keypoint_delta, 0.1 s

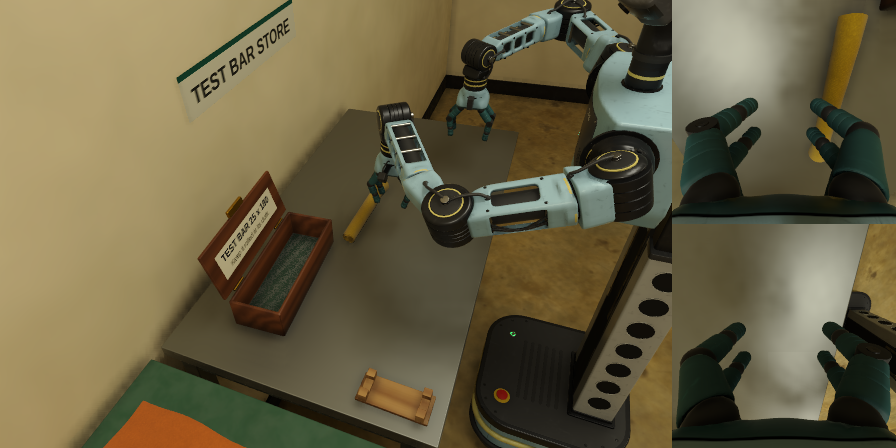R 332 728 1210, 0 100 0, 92 0 -39, 79, tips 19 -48 131, 19 48 131, -19 48 131, -19 -48 131. L 94 759 965, 0 100 -1, -92 1 40, 54, tips 19 35 131, 19 -35 131, -19 -35 131, -19 35 131. Base. Camera 849, -4 66 75, 100 7 0

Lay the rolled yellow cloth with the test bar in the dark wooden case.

R501499499t500500500i500500500m500500500r500500500 L501499499496501501504501498t500500500i500500500m500500500r500500500 B509498500
